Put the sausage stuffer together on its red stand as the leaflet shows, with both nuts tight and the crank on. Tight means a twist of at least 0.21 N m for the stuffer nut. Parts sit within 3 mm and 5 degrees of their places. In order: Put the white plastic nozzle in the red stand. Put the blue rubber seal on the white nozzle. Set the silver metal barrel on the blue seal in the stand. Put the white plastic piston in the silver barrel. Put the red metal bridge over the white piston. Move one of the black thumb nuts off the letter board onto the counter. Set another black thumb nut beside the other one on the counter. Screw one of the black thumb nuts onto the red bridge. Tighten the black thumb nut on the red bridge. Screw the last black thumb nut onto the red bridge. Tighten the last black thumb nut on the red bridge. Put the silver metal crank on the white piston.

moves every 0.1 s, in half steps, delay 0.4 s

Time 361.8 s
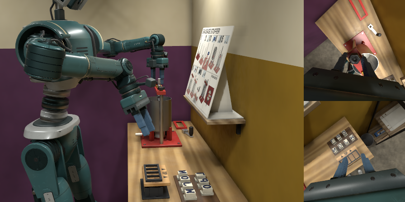C511 R497578505540591486466500406041e435516451 L509564673500600500579500438044e446521713

L500500500500440500500
L500500500500440500500
L500500500500440500500
L500500500500438500500
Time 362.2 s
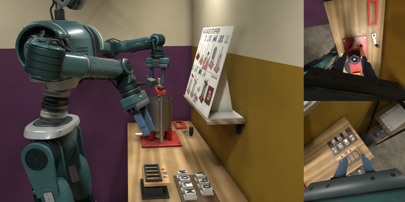C511 R497578505540591486466500406041e435516451 L509564673500600500598500481044e446521713

L500500500500438500500
L500500500500440500500
L500500500499440502500
L500500500499440502500
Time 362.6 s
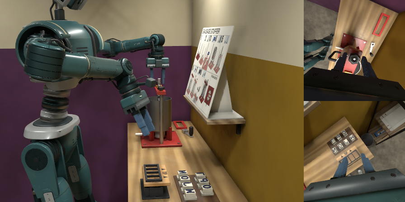C511 R497578505540591486466500406041e435516451 L509564673500600500598500521044e446521713

L503500499500440500500
L500500500502440501500
L500500500500438500500
L500500500500438500500
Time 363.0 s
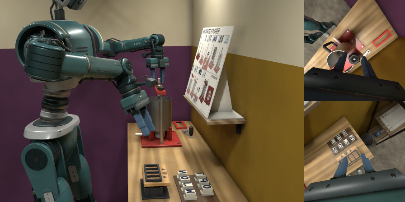C511 R497578505540591486466500406041e435516451 L509564673500600500578500563044e446521713

L500500500500440500500
L500500500500440500500
L498500499500452500500
hold
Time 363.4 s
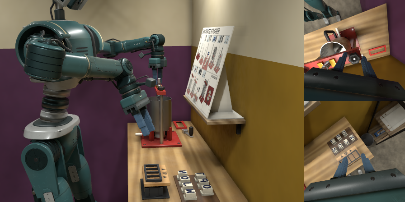C511 R497578505540591486466500406041e435516451 L510564673500600500536500593044e446521713

L500500500500496500500
hold
hold
hold
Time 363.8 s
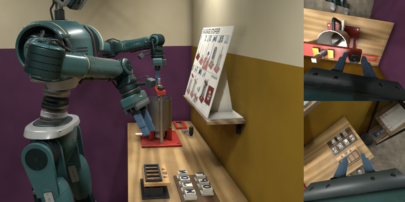C511 R497578505540591486466500406041e435516451 L510564673500600500500500600044e446521713

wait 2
L500500500500500500497
hold
L500500500500500500497
L500500500500500500497
hold
L500500500500500500497
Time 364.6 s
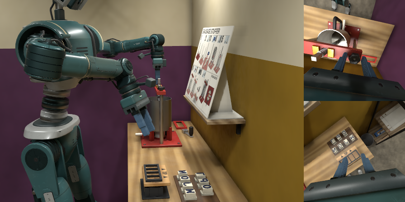C511 R497578505540591486466500406041e435516451 L510564673500600500498500600041e446521713

hold
L500500500500500500497
hold
L500500500500500500497
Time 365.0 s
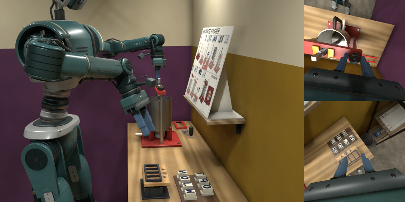C511 R497578505540591486466500406041e435516451 L510564673500600500498500600035e446521713

hold
L500500500499500502497
hold
L501500498500500500497
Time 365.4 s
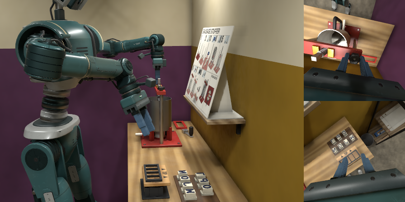C511 R497578505540591486466500406041e435516451 L510564673500600500498500600029e446521713

hold
L500500500500500500497
hold
hold
hold
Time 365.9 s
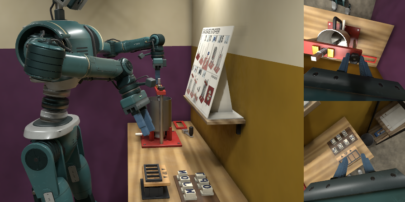C511 R497578505540591486466500406041e435516451 L510564673499600500498500600028e446521713

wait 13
L500500500500518500500
L500500500500550500500
L500500500500572500500
L501500498500576500500
L501500498501578498500
L500500500499580497500
L500500500498580499500
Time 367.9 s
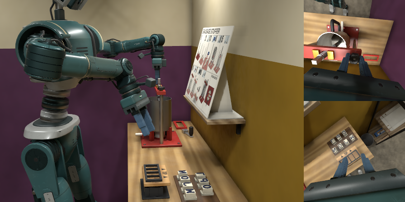C511 R497578505540591486466500406041e435516451 L510564673499600500516500599028e446521713

L500500500500578500500
L500500500500578500500
L500500500500578500500
L500500500500578500500
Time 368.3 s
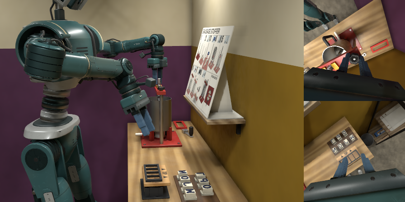C511 R497578505540591486466500406041e435516451 L509564673500600500568500573028e446521713

L500500500500580500500
L500500500500580500500
L500500500500578500500
L500500500499578497500
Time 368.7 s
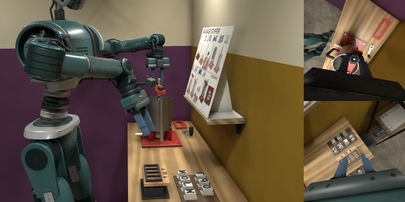C511 R497578505540591486466500406041e435516451 L509564673500600500599500515028e446521713

L500500500499578497500
L500500500500578500500
L500500500500580500500
L500500500500578500500
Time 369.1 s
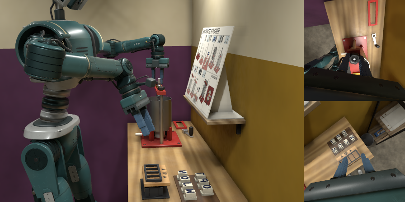C511 R497578505540591486466500406041e435516451 L509565673500600500593500463028e446521713

L500498500500578500500
L500498500501580498500
L500498500501562498500
L500498500500528500500
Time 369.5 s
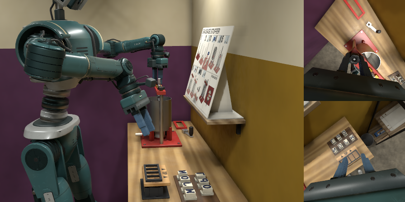C511 R497578505540591486466500406041e435516451 L509565673500600499550499413028e446521713

L500498500500506500500
hold
hold
L500500500500500500516
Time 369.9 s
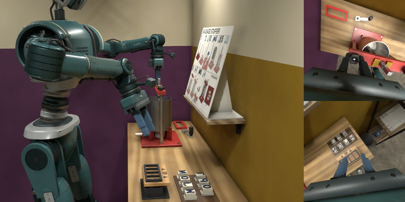C511 R497578505540591486466500406041e435516451 L509565674500600499503499400028e446521713

hold
hold
hold
hold
hold
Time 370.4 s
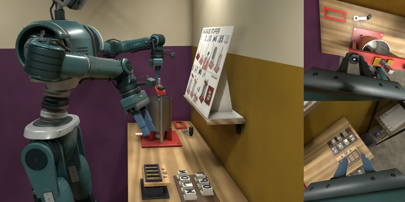C511 R497578505540591486466500406041e435516451 L509565674500600499502499400029e446521713

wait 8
L500500500500486500500
L500500500500462500500
L500500500500444500500
L500500500500438500500
L500500500500440500500
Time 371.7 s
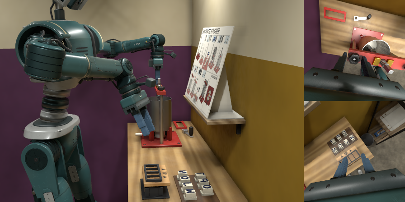C511 R497578505540591486466500406041e435516451 L509565674500600499503499400044e446521713

L500500500500440500500
L500500500500440500500
L500500500500438500500
L500500500499438502500
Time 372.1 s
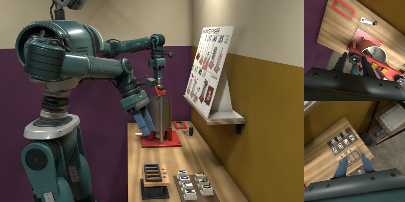C511 R497578505540591486466500406041e435516451 L509565674501600499538499407044e446521713

L500500500499440502500
L500500500500440500500
L500500500500438500500
L500498500500440500500
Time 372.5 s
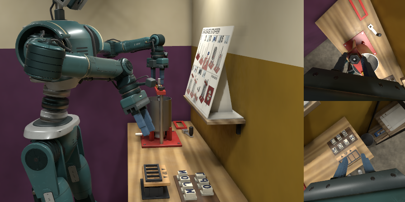C511 R497578505540591486466500406041e435516451 L509565673500600500579500439044e446522713

L501500498500440500500
L500500500500440500500
L500500500500440500500
L500500500500438500500
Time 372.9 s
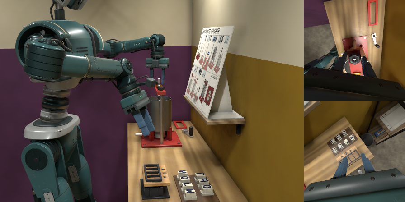C511 R497578505540591486466500406041e435516451 L509565673500600500597500475044e446521713

L500500500500438500500
L500500500500440500500
L500500500499440502500
L500500500499440502500
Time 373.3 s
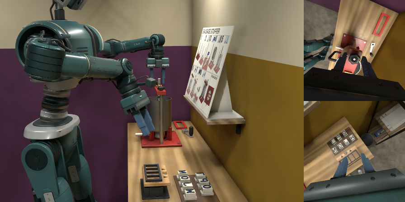C511 R497578505540591486466500406041e435516451 L509565673500600500596500527044e446521713

L500500500500440500500
L500500500502440501500
L500500500502438501500
L501500498500438500500
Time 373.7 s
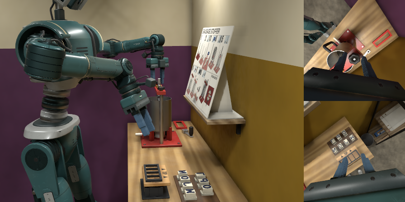C511 R497578505540591486466500406041e435516451 L509565673499600499574501567044e446521713

L500500500500440500500
L500500500500440500500
L499500502500452500500
L499500502500478500500
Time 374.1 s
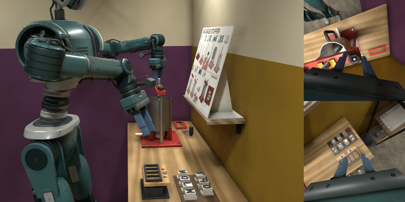C511 R497578505540591486466500406041e435516451 L510565673499600500541500591044e446522713

hold
hold
hold
hold
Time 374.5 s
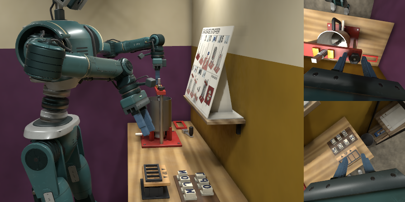C511 R497578505540591486466500406041e435516451 L510565673500600500498500600044e446521713

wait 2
L501500498500500500497
hold
L500500500500500500497
L499500502500500500497
L500500500500500500497
L500500500500500500497
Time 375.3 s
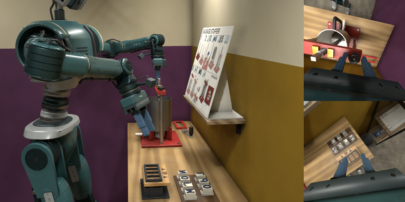C511 R497578505540591486466500406041e435516451 L510565673500600500498500600042e446522713

L500500500500500500497
L500500500500500500497
L500500500500500500497
L500500500500500500497
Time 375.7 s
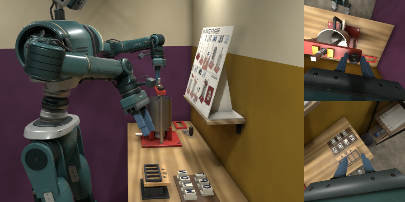C511 R497578505540591486466500406041e435516451 L510565673500600500498500600036e446522713

L500500500500500500497
L500500500500500500497
hold
L500500500500500500497
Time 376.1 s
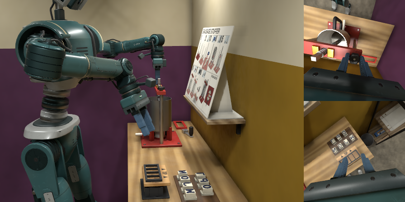C511 R497578505540591486466500406041e435516451 L510565673500600500498500600030e446522713

hold
L500500500500500500497
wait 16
L500500500500518500500
L500500500500550500500
L500500500500572500500
L500500500500576500500
L500500500500578500500
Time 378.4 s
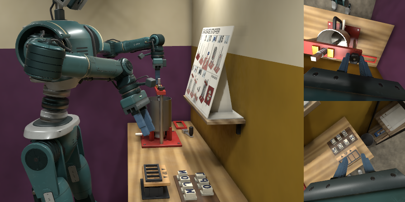C511 R497578505540591486466500406041e435516451 L510565673500600500500500600028e446522713

L500500500500580500500
L500500500500580500500
L500500500498578499500
L500500500498578499500
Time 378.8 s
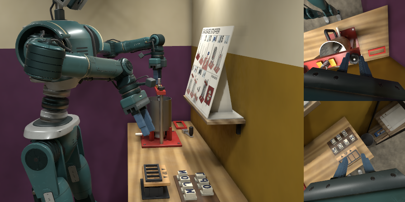C511 R497578505540591486466500406041e435516451 L509565673499600500550500587028e446522713

L500500500500578500500
L500500500501578498500
L500500500501580498500
L498500499500580500500
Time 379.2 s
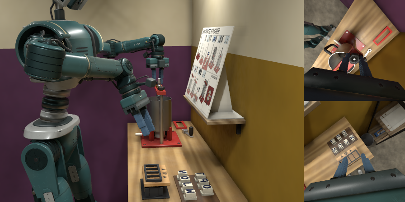C511 R497578505540591486466500406041e435516451 L509565673500600500590500543028e446522713

L498500499500580500500
L500500500500580500500
L500500500500484500500
L500500500500450500497
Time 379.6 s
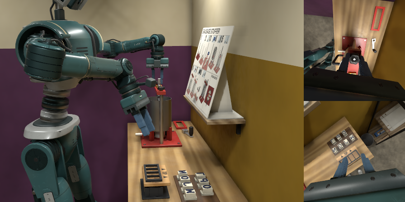C511 R497578505540591486466500406041e435516451 L509565673500600500599500485028e446522713

L500500500500480500497
hold
L500500500500500500497
L500500500500500500515
